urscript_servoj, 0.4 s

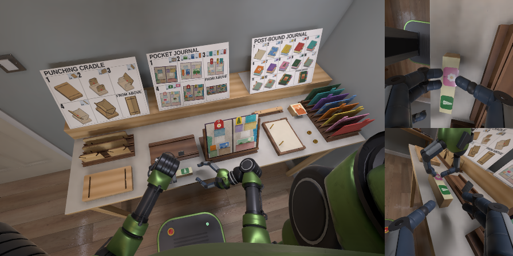R joints 21 -21 100 50 -108 -39, 347 -96 885, 50 81 -29, 81 -33 48, 50, tips 0 -34 145, 12 33 147, -12 33 146. L joints -36 -11 110 -21 -74 -139, 369 42 864, -14 -1 -99, 99 6 -14, 21, tips 0 19 129, 12 -18 130, -12 -19 131. Torso joints 712. Base. Camera 99 -13 1704, 52 -9 -85, -18 -98 0
servoj([0.3599, -0.3723, 1.7366, 0.8793, -1.8794, -0.6844]) # right
rq_move(154) # right
set_thumb([0.000, -0.034, 0.145]) # right
set_index([0.012, 0.033, 0.147]) # right
set_middle([-0.012, 0.033, 0.146]) # right
servoj([-0.6285, -0.1936, 1.9202, -0.3593, -1.2957, -2.4321]) # left
rq_move(213) # left
set_thumb([0.000, 0.019, 0.129]) # left
set_index([0.012, -0.018, 0.130]) # left
set_middle([-0.012, -0.019, 0.131]) # left
set_torso([0.712])
set_base([0.000, 0.000, 0.0000])

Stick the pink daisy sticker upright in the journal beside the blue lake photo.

rq_move(153) # right
set_thumb([0.000, -0.035, 0.145]) # right
servoj([-0.6219, -0.1885, 1.9132, -0.3569, -1.2913, -2.4375]) # left
rq_move(199) # left
set_thumb([0.000, 0.023, 0.129]) # left
set_index([0.012, -0.022, 0.130]) # left
set_middle([-0.012, -0.021, 0.130]) # left
set_base([0.000, 0.000, -0.0003])
